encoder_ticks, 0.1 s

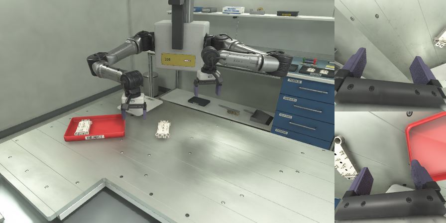R joints 79 23 -83 85 80 -92 44, 572 -78 74, 0 0 -100, 31 -95 0, 82. L joints 83 55 -77 129 91 -98 98, 402 223 158, 0 0 -100, 41 -91 0, 94. Torso joints 380. Base. Camera 1424 341 576, -85 -26 -46, -29 96 0
2949,2307,1098,3020,2956,1006,2547,82,2989,2673,1172,3510,3086,933,3158,94,380,0,0,2048

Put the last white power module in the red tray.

2939,2244,1097,3022,2942,1001,2621,86,2989,2673,1171,3511,3084,934,3157,94,381,0,0,2048
